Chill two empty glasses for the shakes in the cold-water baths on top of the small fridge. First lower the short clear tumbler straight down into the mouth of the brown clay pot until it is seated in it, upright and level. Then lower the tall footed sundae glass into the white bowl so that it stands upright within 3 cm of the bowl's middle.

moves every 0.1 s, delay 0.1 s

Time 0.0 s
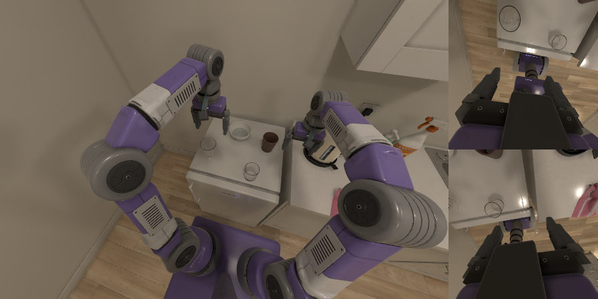C555 R574629338500600500596500472094e567567264 L488603344500600500596500472094e451563282

hold
R496506501502498500500
R488516502504495499500
R480527502507491498500
R474535502510488498500
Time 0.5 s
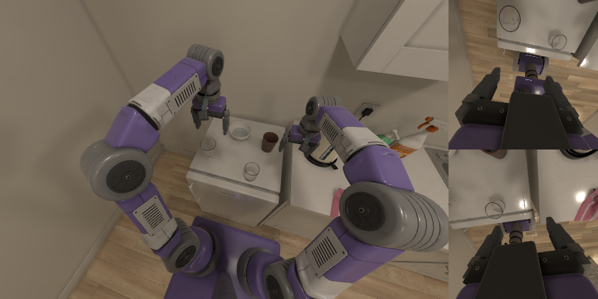C555 R570635339501600506598500479094e566566261 L488603344500600500596500472094e451563282

R471539502511487498500
R469539503511487499500
R469539504511487500500
R469538504511487500500
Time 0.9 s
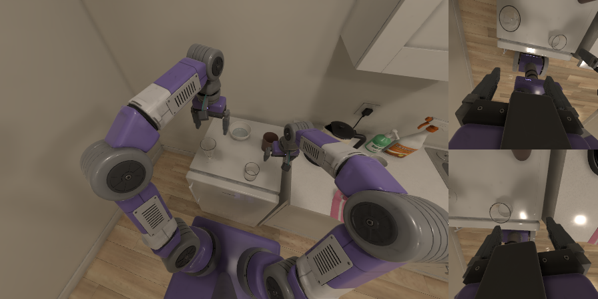C555 R556653340500597523600500499094e565565259 L488603344500600500596500472094e451563282

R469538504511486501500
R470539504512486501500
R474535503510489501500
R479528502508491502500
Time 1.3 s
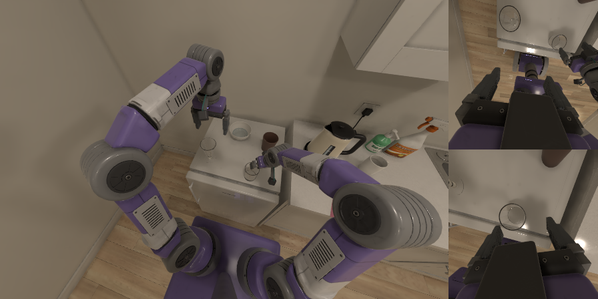C555 R543670341493593537598499519094e562566264 L488603344500600500596500472094e451563282

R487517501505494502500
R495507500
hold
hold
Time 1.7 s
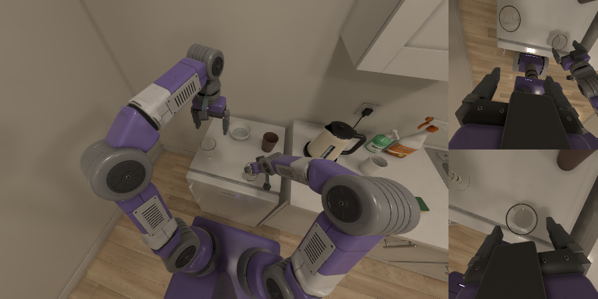C555 R540674342490591541597500524094e560567267 L488603344500600500596500472094e451563282

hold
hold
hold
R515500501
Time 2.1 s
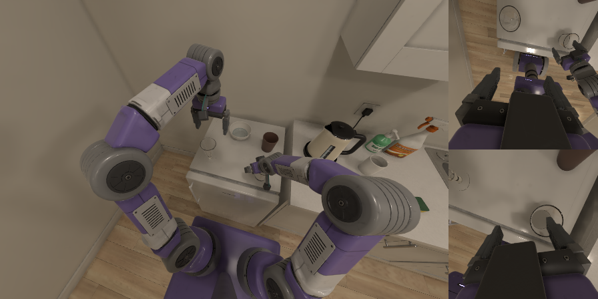C555 R540674342490591541597500524094e560567267 L488603344500600500596500472094e451563282

R530501502
R531510506
R523519509
R511522511
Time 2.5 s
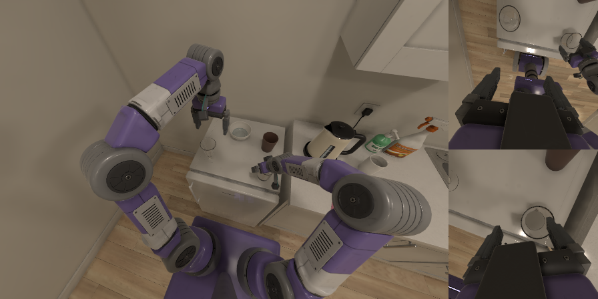C555 R550677344490591541597500524094e566569268 L488603344500600500596500472094e450563282

R503519510
R499515503
hold
hold
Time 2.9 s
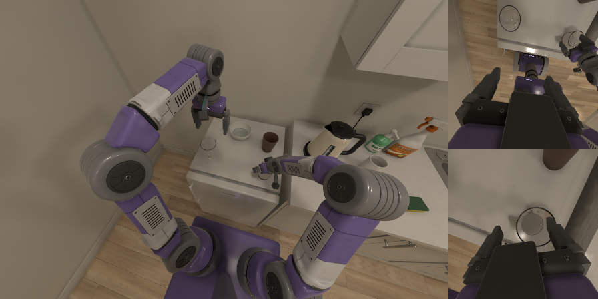C555 R552684347490591541597499524094e567573274 L488603344500600500596500472094e451563282

hold
R500499500
hold
R500494501
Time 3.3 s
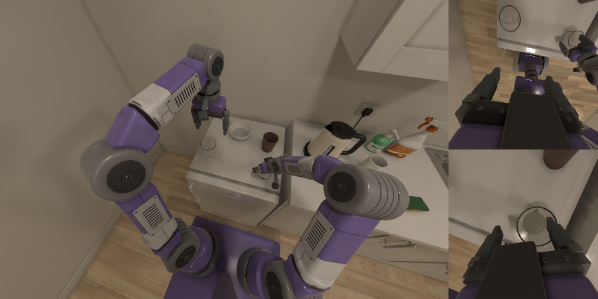C555 R552684347490591541597500524094e568574275 L488603344500600500596500472094e451563282

R500483500
R501476498
R502474497
R508482495
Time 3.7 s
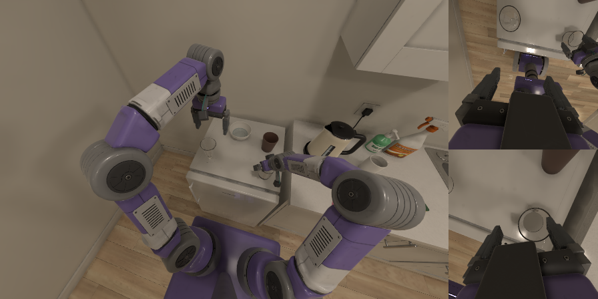C555 R553674346490591541597500524094e569570268 L488603344500600500596500472094e451563282

R517494493
R518509497
R510522505
R502526511
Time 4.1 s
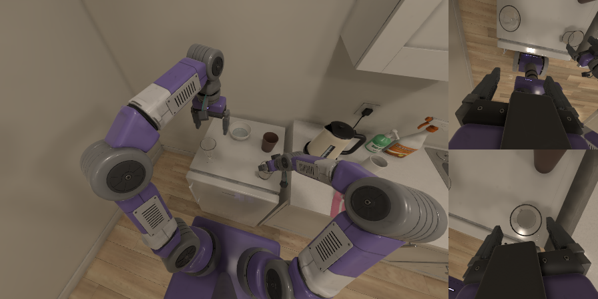C555 R559676345490591541597500524094e573571266 L488603344500600500596500472094e450563282

R499521510
R499513506
R499505502
hold
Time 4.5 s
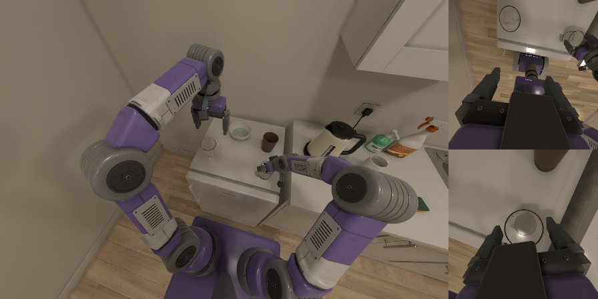C555 R558684348490591541597500524094e572575274 L488603344500600500596500472094e451563282

hold
R500500500
R500500500500500500494
hold
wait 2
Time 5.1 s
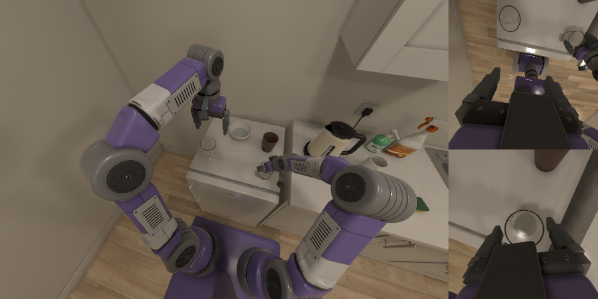C555 R558684348490591541597500524088e572575274 L488603344500600500596500472094e451563282

R500500500500500500494
hold
R500500500500500500494
hold
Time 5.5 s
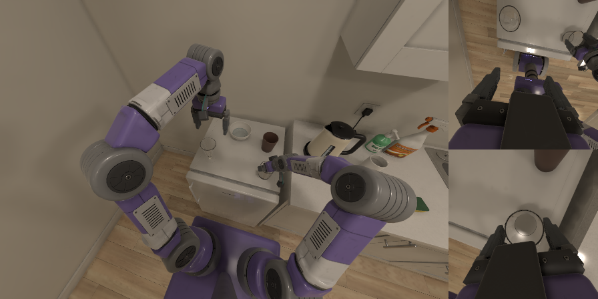C555 R558684348490591541597500524078e572575274 L488603344500600500596500472094e451563282

R500500500500500500494
hold
hold
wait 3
R500486500
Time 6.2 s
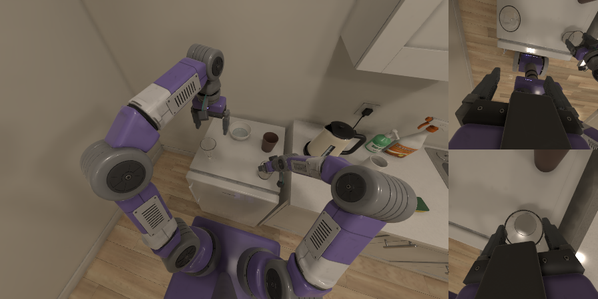C555 R558684348490591541597500524078e572575274 L488603344500600500596500472094e451563282

R501470500
R500455500
R500448502
R503447511501503500500
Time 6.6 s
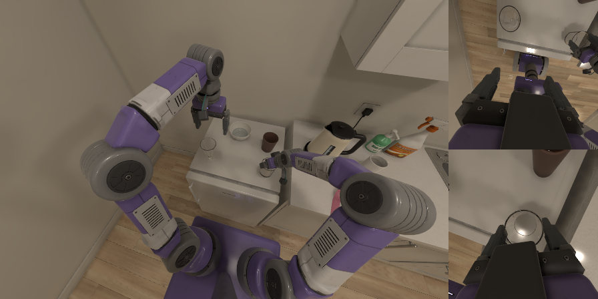C555 R559669348490591541597500524078e573570264 L488603344500600500596500472094e451563282

R507453521501507500500
R509469528500508500500
R509485528500508500500
R505494517501506500500
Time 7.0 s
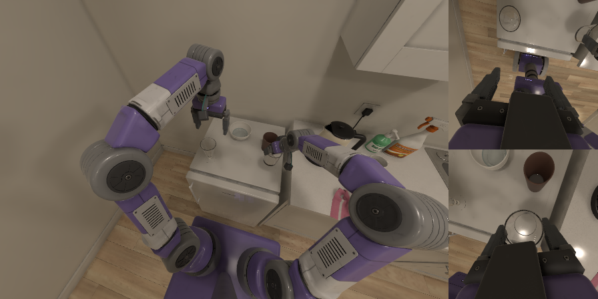C555 R561653356493591541599500516078e572569264 L488603344500600500596500472094e451563282

R502497505
hold
R500499500
R500500503
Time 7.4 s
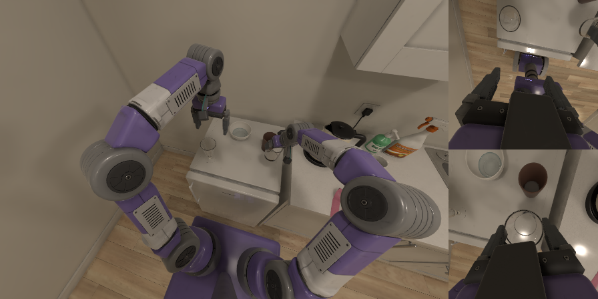C555 R563652361495591542599500511078e571570267 L488603344500600500596500472094e451563282

R503500514500504500500
R508500526500508500500
R511500540500512500500
R513500549500515500500
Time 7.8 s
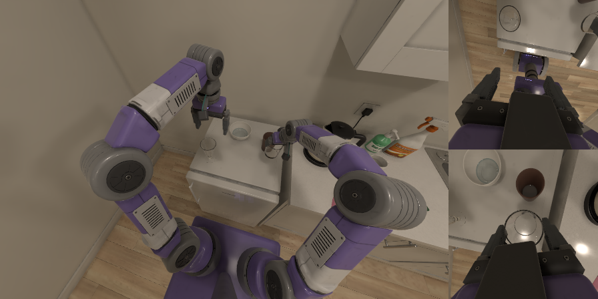C555 R564652367498591542600500505078e570573272 L488603344500600500596500472094e451563282

R513499552501516500500
R514498550501516499500
R512498542501513499500
R509499532501510500500
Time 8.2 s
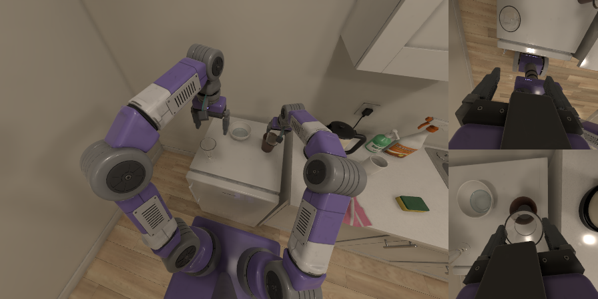C555 R570652388508591541598500481078e563586290 L488603344500600500596500472094e451563282

R505500517501506500500
R502499505
R500498500
hold
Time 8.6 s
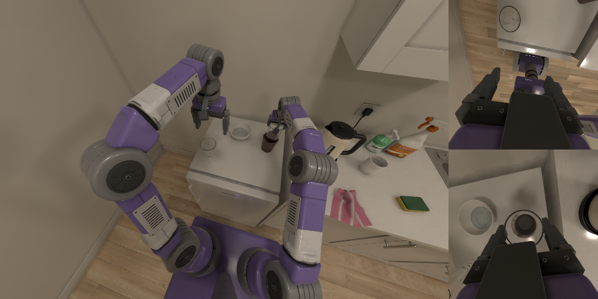C555 R572652397512591540596500472078e561595298 L488603344500600500596500472094e451563282

R500501500
R498510498
R496520496
R497527497
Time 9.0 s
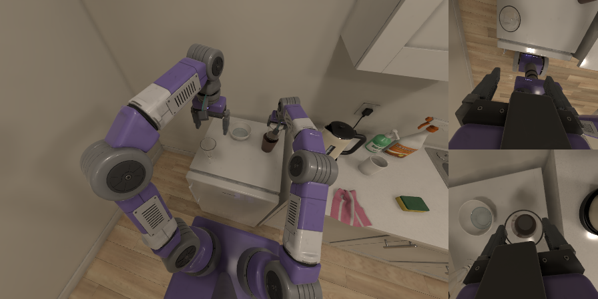C555 R572654397512591541596500472078e561595298 L488603344500600500596500472094e451563282

R500530499
R501529500
R500524500
R500519498
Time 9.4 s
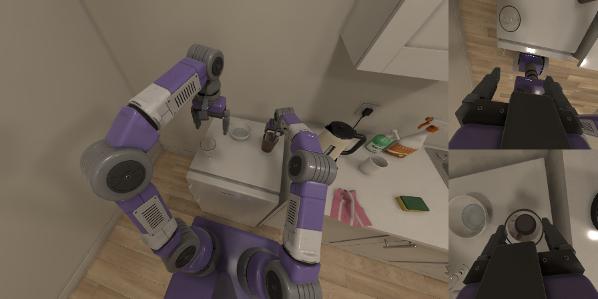C555 R571668396512590541596500472078e561597300 L488604344500600500596500472094e451563282

R501513498
R501506499
hold
hold
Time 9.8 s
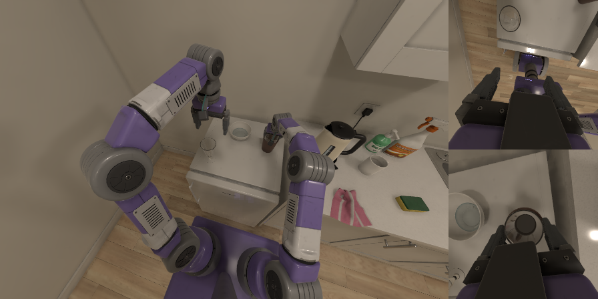C555 R571672396512590541596500472078e561598300 L488603344500600500596500472094e451563282

R501503499499500500516
hold
hold
hold
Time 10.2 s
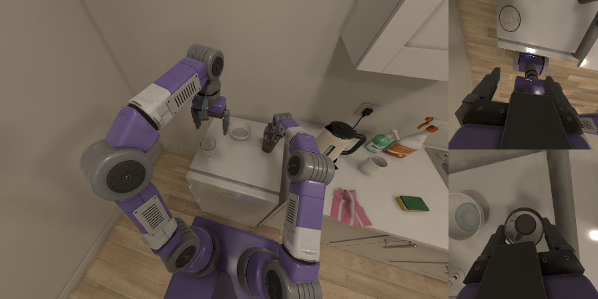C555 R572673396512591541596500472090e561598301 L488603344500600500596500472094e451563282

hold
hold
hold
R497488496 L499511503504497499500
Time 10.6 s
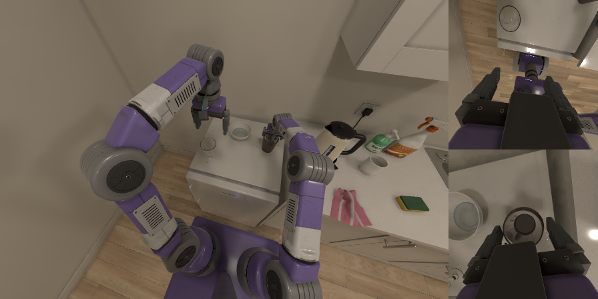C555 R572673396512591541596500472094e561598301 L488603344500600500596500472094e451563282

R495475490 L498522506508494498500
R494464484 L496531508511492497500
R494460480 L496537510513490497500
R494462480 L496540512514489498500
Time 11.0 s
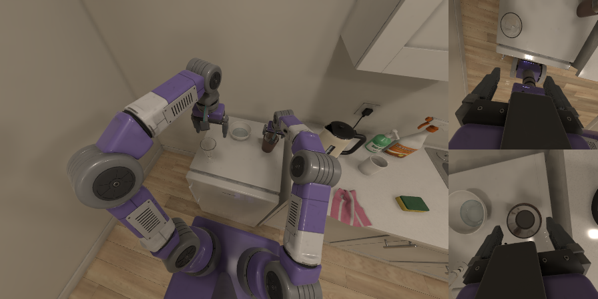C555 R570664392512591541596500472094e561591296 L488612346502599511598500480094e446563278

R495468483 L496541512514489498500
R497481490 L495541512514489499500
L494540513514489500500
L493540515514489500500
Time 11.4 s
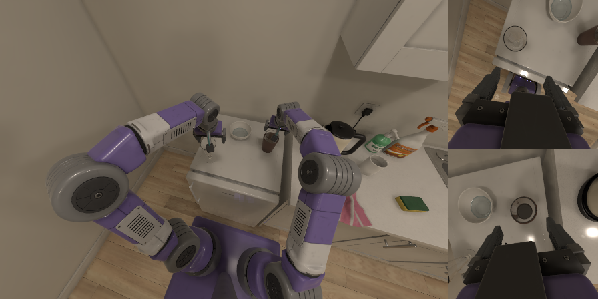C555 R568650385512591541596500472094e560582288 L486630351501595531600500496094e442563273

L493540515515489500500
R500500500 L492540513515489501500
L492539511514489502500
L494532509511491502500
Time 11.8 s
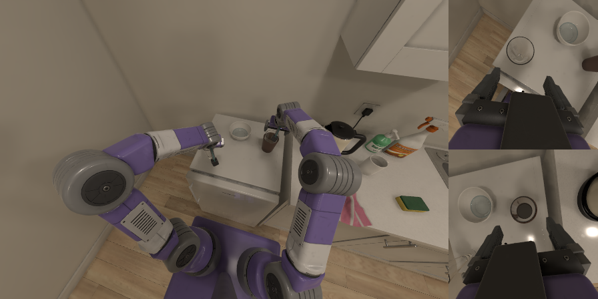C555 R568650385512591541596500472094e560582288 L482648357493586550599500513094e444563277

L497523506508493501500
L498512503505496501500
L500504501
hold
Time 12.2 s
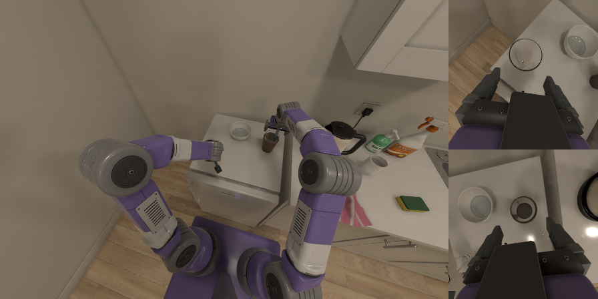C555 R568650385512591540596500472094e560582288 L481659360485579560597500524094e450564283

hold
L498511508
L496522517
L495526522
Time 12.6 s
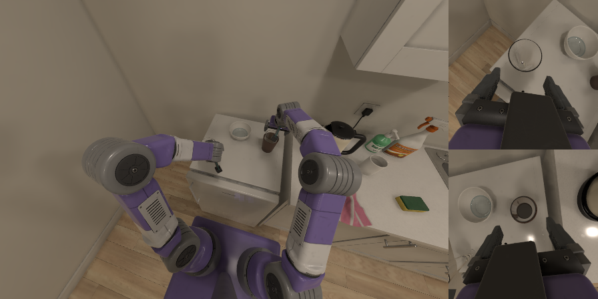C555 R568650385512591541596500472094e560582288 L480662363485579560597500524094e453565289

L495522522
L495514521
L495507520
L495502520
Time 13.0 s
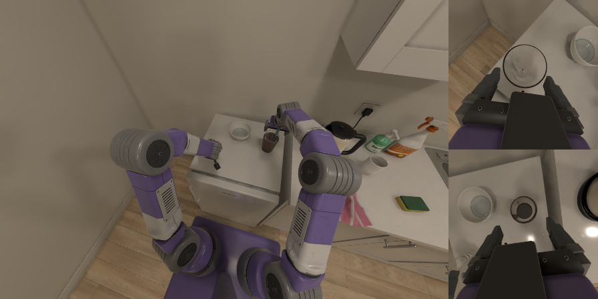C555 R568650385512591541596500472094e560582288 L478670372485579560597500524094e457569297

L495500518
L497499510
hold
hold
